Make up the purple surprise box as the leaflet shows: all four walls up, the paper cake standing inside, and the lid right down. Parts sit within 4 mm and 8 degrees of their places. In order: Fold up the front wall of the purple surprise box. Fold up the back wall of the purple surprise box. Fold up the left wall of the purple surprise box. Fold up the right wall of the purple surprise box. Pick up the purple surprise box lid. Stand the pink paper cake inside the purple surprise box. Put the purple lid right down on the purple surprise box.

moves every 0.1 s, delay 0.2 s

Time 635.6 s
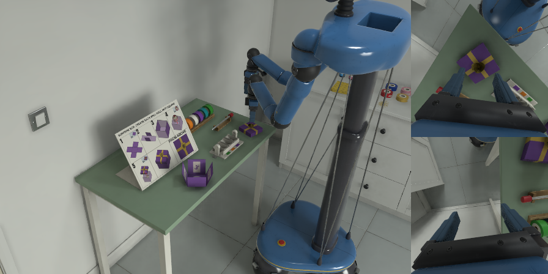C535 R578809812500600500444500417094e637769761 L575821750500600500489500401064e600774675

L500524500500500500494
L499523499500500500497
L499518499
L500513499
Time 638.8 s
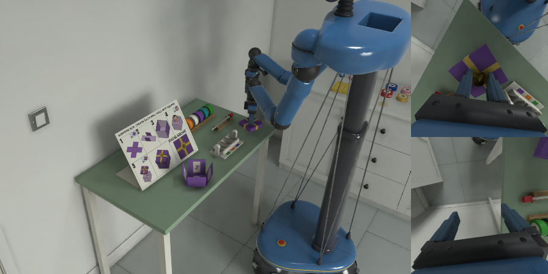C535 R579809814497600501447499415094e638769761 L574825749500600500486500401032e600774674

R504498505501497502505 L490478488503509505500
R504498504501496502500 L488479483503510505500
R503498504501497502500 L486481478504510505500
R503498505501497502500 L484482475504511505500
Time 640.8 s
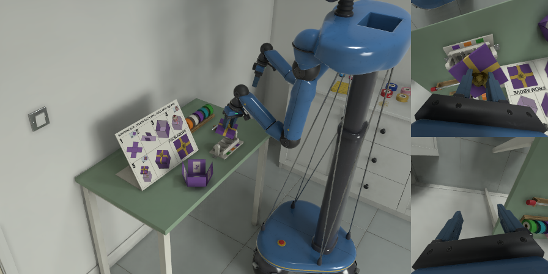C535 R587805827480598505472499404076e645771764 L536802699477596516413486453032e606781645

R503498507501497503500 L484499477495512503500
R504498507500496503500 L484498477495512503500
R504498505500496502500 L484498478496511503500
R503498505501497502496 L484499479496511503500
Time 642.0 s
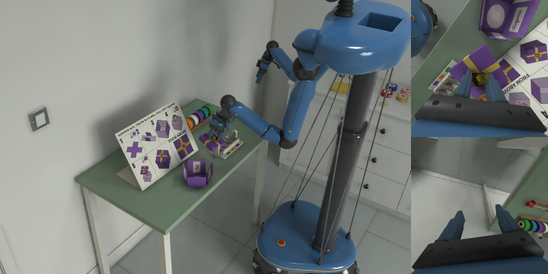C535 R591803834470595504486500401071e649771767 L517802672472595512404472503032e603781644

R501500501500499500503 L496500494
R500500500500500500500
hold
hold
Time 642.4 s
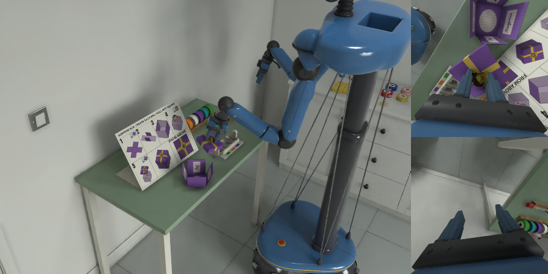C535 R591803834470595504488500401071e649770767 L515802668472595511405471510032e601780644

R501500500500500500496
hold
R500499500
R500499500500500500506
hold
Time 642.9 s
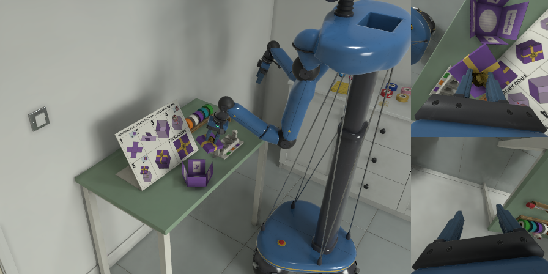C535 R592803835470595504487500401074e649771767 L515802668472595511405471509032e601780644

hold
hold
hold
R501500500
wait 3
B500503500
R500499500 B500513500
B500527499
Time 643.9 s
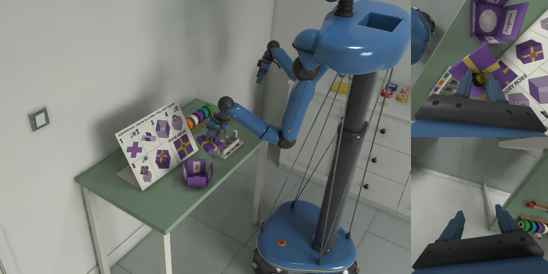C535 R592803835470595504487500401070e649771767 L515802668472595511405471509032e601780644

B500540499
L497502494501500500500 B500547500
L497502495 B500549500
B500545499
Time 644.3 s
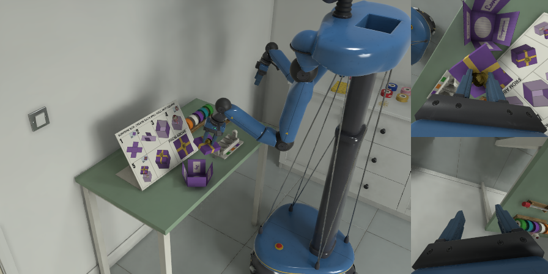C535 R587803827469595504487500401070e644770758 L510801661471595511405470510032e595780635

B500536499
B500523500
B501509501
B504501507
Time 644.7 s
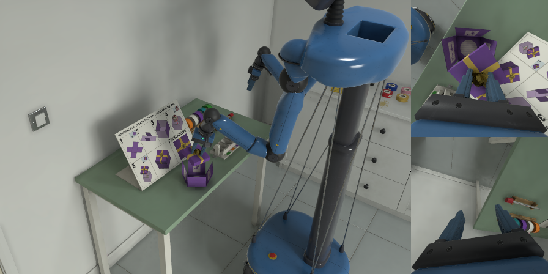C535 R574802809470595505487501401070e632770742 L497802642472595512405471509032e584780619

B509501518
B515503530
B522505541
R495500498 B527507551
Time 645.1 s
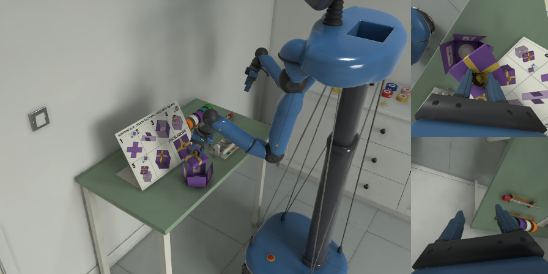C535 R569803807469595503489500401070e627770741 L496801639471595510405470507032e582780617

B530508558
B532508563
B533507565
B532507564
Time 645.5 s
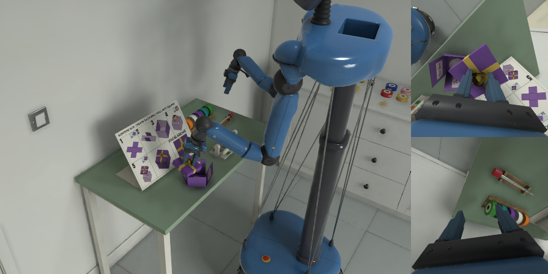C535 R534803798469595499505500400070e602770742 L487802621470595506405470493032e577780612

B530507560
B528507554
B524505546
B518504536
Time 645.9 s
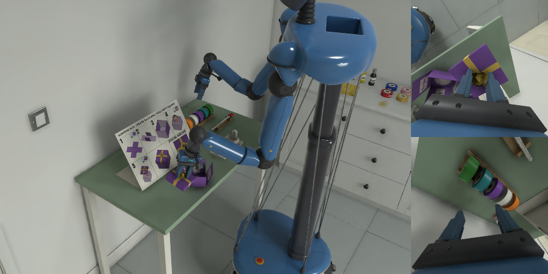C535 R493803780470595493524500403070e571770738 L481801597469595500408470475032e571780605

B512503524
B505501510
hold
hold
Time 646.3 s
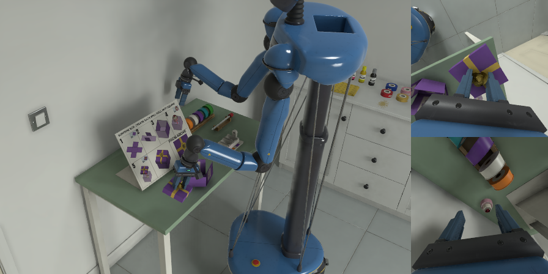C535 R471803765472595490535500406070e553770732 L479802582470595497411471464032e568780601

hold
hold
hold
R497502498
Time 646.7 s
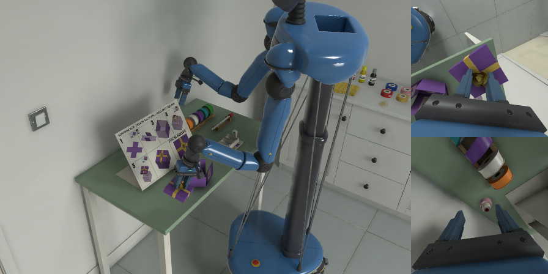C535 R471803766471595490535500406070e553770732 L481801582469595497412470464032e568780601

R495504496500500500503
R493505495
R491506494
R489508493500500500497
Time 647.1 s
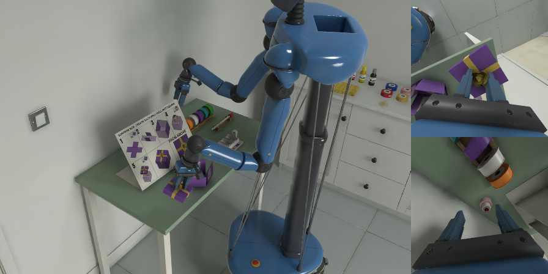C535 R469804764471595490535500406070e553770732 L480802582469595497412470464032e568780601

R488510493
R488511492
R488512491
R488513491
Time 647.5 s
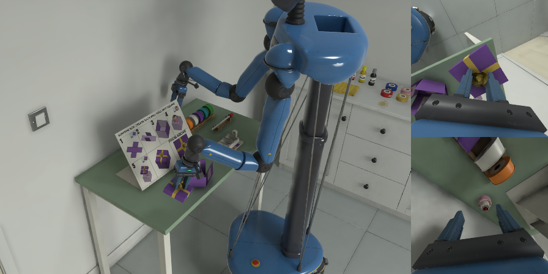C535 R465808762471595490535500406073e550769731 L480802582469595497412470464032e568780601

R487514491500499501497
R486515490
R487516490
R488517491500500500500
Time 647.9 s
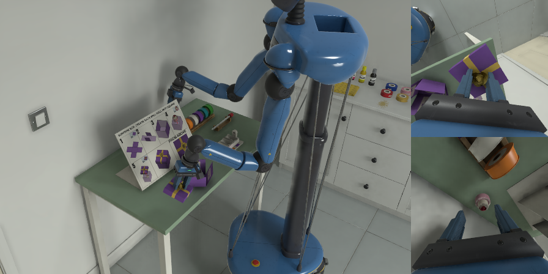C535 R459814758471595489535500406067e548768730 L480802582469595497412470464032e568780601

R488517493500500500497
R489516494
R491515495
R492514497
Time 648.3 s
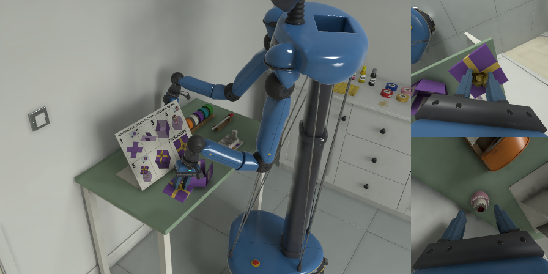C535 R453821754471595489536500407064e544766730 L480802582469595497412470464032e568780601

R493514498500500500497
R495514498500500500507
R496512498
R498511499
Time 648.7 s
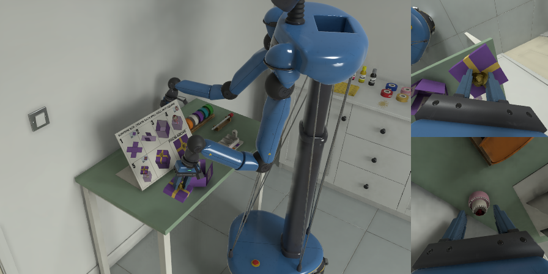C535 R450828752472595489536500407061e540764730 L480802582469595497412470464032e568780601

R499508499
R499504500
R500501500500500500503
hold
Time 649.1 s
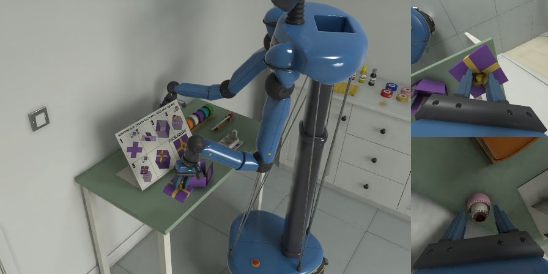C535 R448833752471595489536500407061e539763730 L480802582469595497412470464032e568780601

R500499500500500500497
hold
hold
hold
R500500500500500500497
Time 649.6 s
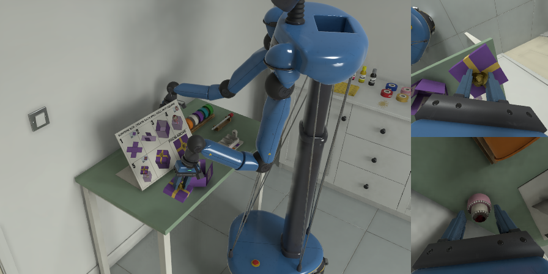C535 R448833752471595489536500407064e538762730 L480802582469595497412470464032e568780601

hold
R500500500500500500497
hold
R501499500500500500497
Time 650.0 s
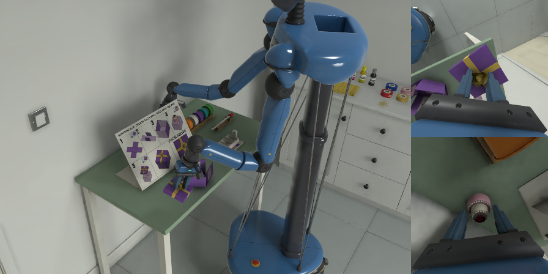C535 R448834752472595489536500407059e538762730 L480802582469595497412470464032e568780601

hold
R500500500500500500497
hold
R500499500500500500497
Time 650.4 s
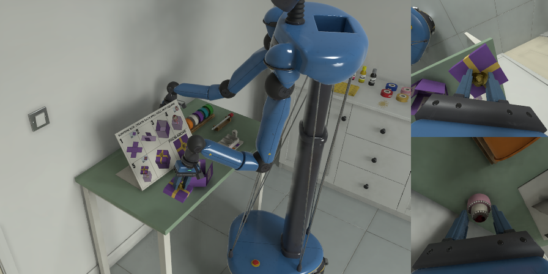C535 R448833752472595489536500407053e538763730 L480802582469595497412470464032e568780601

hold
R500500500500500500497
hold
R500500500500500501497
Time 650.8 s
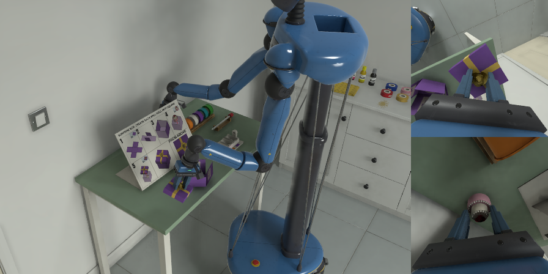C535 R448833752472595489536500407047e538762730 L480802582469595497412470464032e568780601

hold
R501499500500500500497
hold
R500500500500500500497
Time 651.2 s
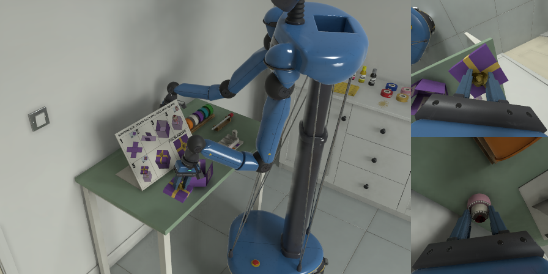C535 R448834752471595489536500407041e539763730 L480802582469595497412470464032e568780601

hold
hold
hold
R500499499 L500498500
R500493499500500500497e500492500 L500492500e500492500
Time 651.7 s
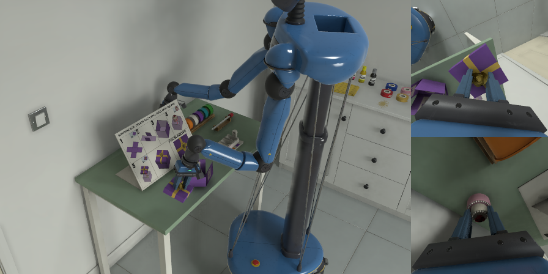C535 R448833752471595489536500407037e539763730 L480802582469595497412470464032e568780601

R500484500e500483500 L500484500e500483500
R500477500e500479500 L500477500e500479500
R501473500e501480500 L501473500e498479499
R501474500e501480500 L501474500e498479500
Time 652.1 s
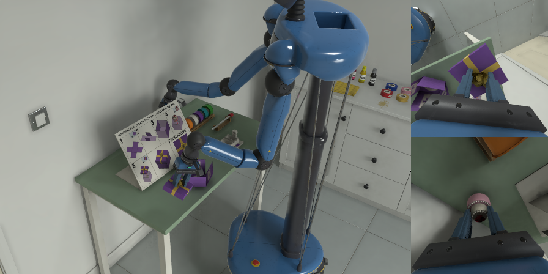C535 R448829752471595489536500407036e539759730 L480797582469595497412470464032e568777601

R500478500e500480500 L500478500e499479500
R500480500e500480500 L500480500e500480500
R500481500e500480500 L500481500e501480500
R500481500e500480500 L500481500e501480500
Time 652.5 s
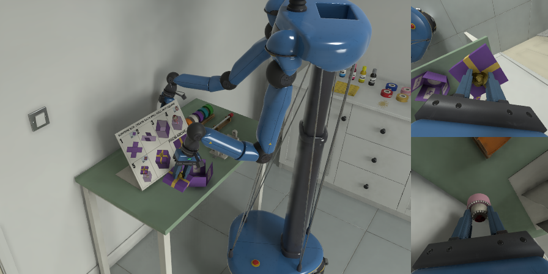C535 R448818752471595489536500407036e539750730 L480786582469595497412470464032e567768601

R501483500e499479500 L500483500e501480500
R500488500e498481500 L500489500e503483501
L501496500
hold
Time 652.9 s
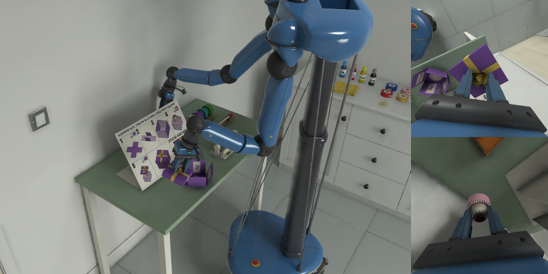C535 R448810752471595489536500407036e539741730 L480778582469595497412470464032e568759601

R500500500
hold
hold
R506497504
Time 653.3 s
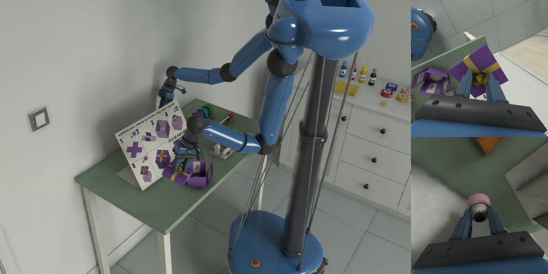C535 R448810752471595489536500407036e539739730 L480778582469595497412470464032e568757601

R511495508500501500500
R514495510
R515495510500501500500
R517495510500501500500
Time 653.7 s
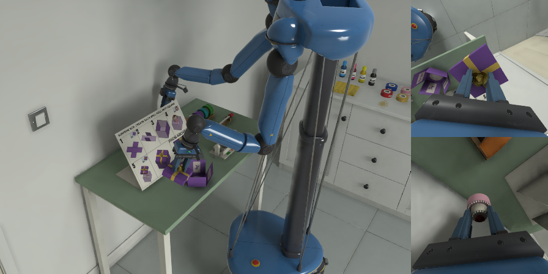C535 R451809754471595489535500406036e541740730 L480778582469595497412470464032e568757601

R518494510500501500500
R519494508500502500500
R520494505
R522495501
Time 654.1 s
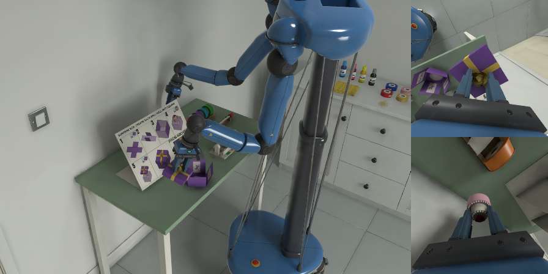C535 R459806758471595490533500406036e547744730 L480778582469595497412470464032e568757601

R524496498
R527497495500501499500
R530498492
R532499489
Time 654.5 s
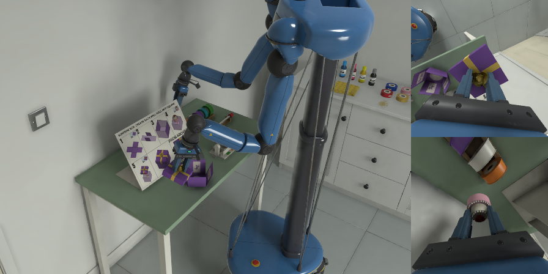C535 R469804758471595490532500405036e556749728 L480778582469595497412470464032e568757601

R534499487
R534499485500501500500
R533499483
R530499482
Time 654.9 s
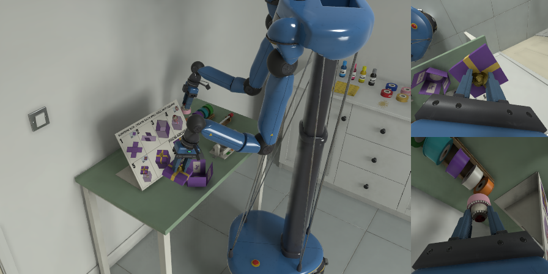C535 R483804753471595491531500405036e569754722 L480778582469595497412470464032e568757601

R528499480500498500500
R525500477500497500500
R522500474499496500500
R519500470499496500500
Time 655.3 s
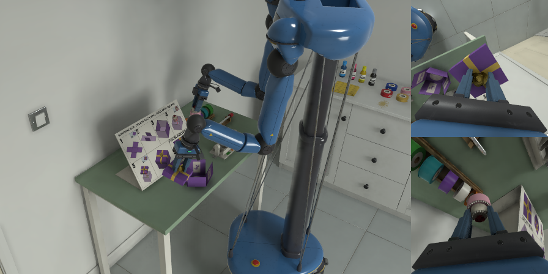C535 R496803745471595491532501405036e582757714 L480778582469595497412470464032e568757601

R516499466500496500500
R513498464500496500500
R511498464500496500500
R510500463499496500500
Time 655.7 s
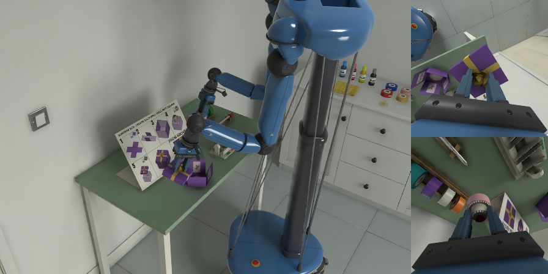C535 R504803731471595489538501407036e594757709 L480778582469595497412470464032e568757601

R509501462499496500500
R509501462499495500500
R508500462500494500500
R506500463500494500500
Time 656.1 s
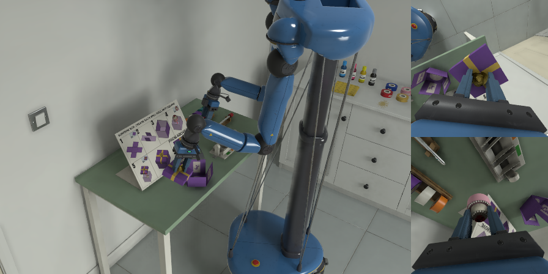C535 R508803714472595487543501410036e602756708 L480778582469595497412470464032e568757601

R504500463499494500500
R502500463499494500500
R501501464499494500500
R499501464499494500500
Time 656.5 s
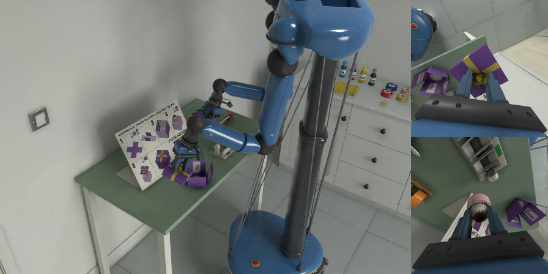C535 R511803697473595485551501414036e606756711 L480778582469595497412470464032e568757601

R498502464499494500500
R497501465500494500500
R496500467500494500500
R496501468499495500500
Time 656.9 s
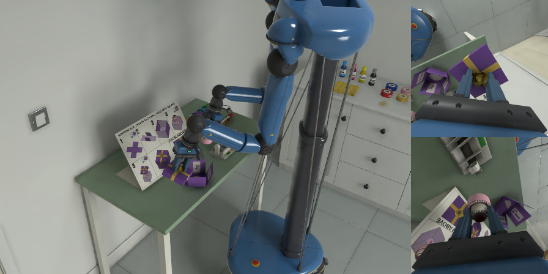C535 R510804682475595482559501419036e602756714 L480778582469595497412470464032e568757601

R497501469499495499500
R496500472500496499500
R495499474500496500500
R494500475499497500500
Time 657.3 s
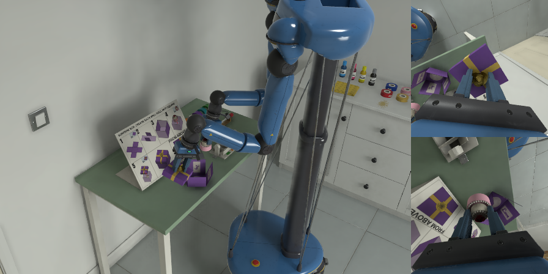C535 R509804668477595480565500424036e595757713 L480778582469595497412470464032e568757601

R494501476499497500500
R494501477500497500500
R494500479500497500500
R493500481
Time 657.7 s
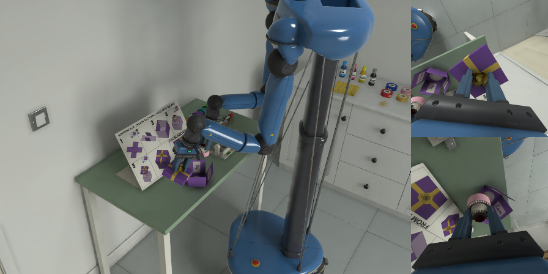C535 R506805657478595479568500427036e588757710 L480778582469595497412470464032e568757601

R493501482499498500500
R495501485500498500500
R496501487500498500500
R498501493
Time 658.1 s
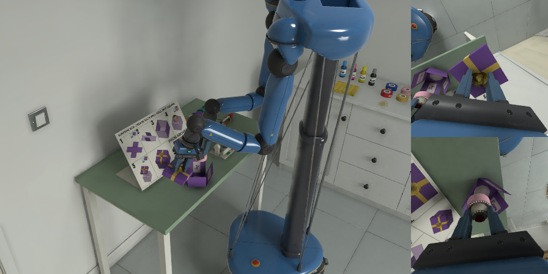C535 R503805648478595478571500429036e582757705 L480778582469595497412470464032e568757601

hold
hold
R500499500
hold
R500500498
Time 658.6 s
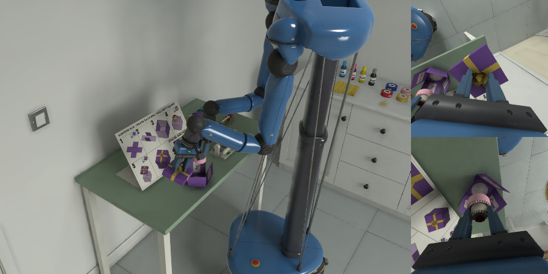C535 R502806646479595478572500430036e580756704 L480778582469595497412470464032e568757601

R499502496
R497503494
R495503492
R494505491
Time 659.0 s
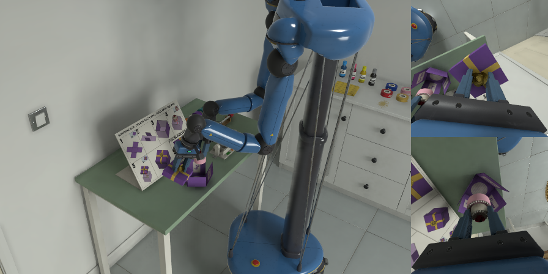C535 R502806645479595478572500430036e579756703 L480778582469595497412470464032e568757601

R494507491
R495511493
R496513494
R498515497
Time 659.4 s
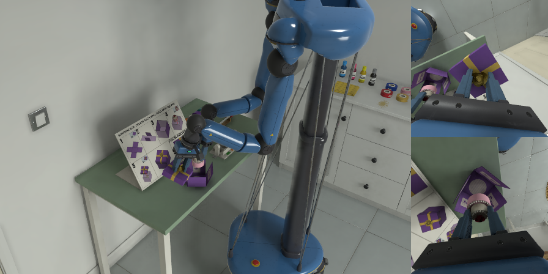C535 R499808641479595478572500430036e576756701 L480778582469595497412470464032e568757601

R499517499
R500518500
R501517500
R500516500
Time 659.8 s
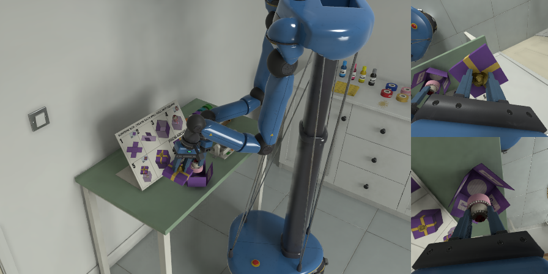C535 R498815639479595478572500430036e575755699 L480778582469595497412470464032e568757601

R500517500
R500516501
R501515501
R501513500
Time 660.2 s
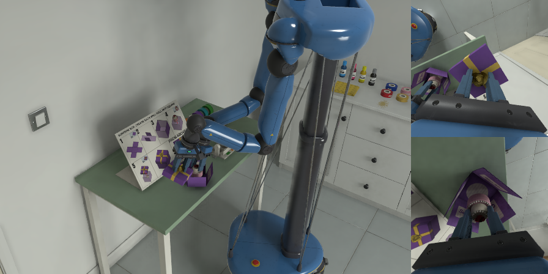C535 R498823639479595478572500430036e574755699 L480778582469595497412470464032e568757601

R501511500
R500509500
R500507500
R500504500
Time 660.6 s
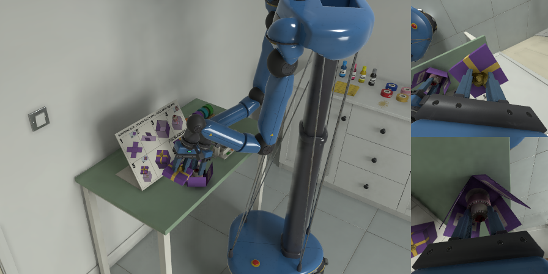C535 R498829640479595478572500430036e573755698 L480778582469595497412470464032e568757601

hold
hold
R500500500
hold
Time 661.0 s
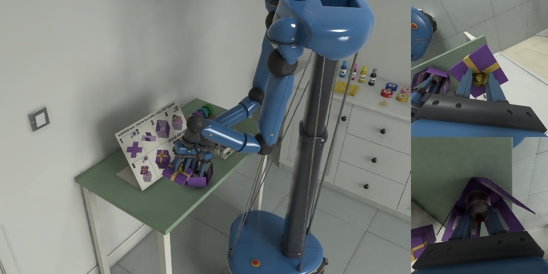C535 R498832640479595478572500430036e573755698 L480778582469595497412470464032e568757601

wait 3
R501499499
hold
hold
R500500500
hold
hold
R500501501
R499503502
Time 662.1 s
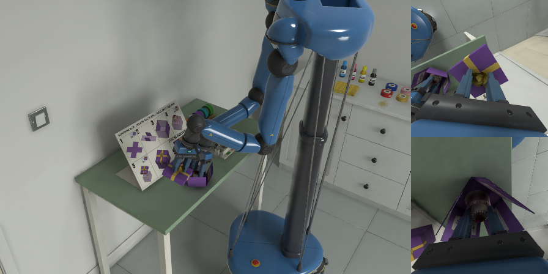C535 R498832639479595478572500430036e573755698 L480778582469595497412470464032e568757601

R499503501
R499502500
R500502500
hold
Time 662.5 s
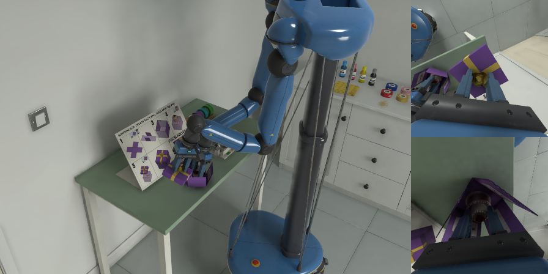C535 R498833640479595478572500430036e573755698 L480778582469595497412470464032e568757601

hold
R500501501500500500514
hold
hold
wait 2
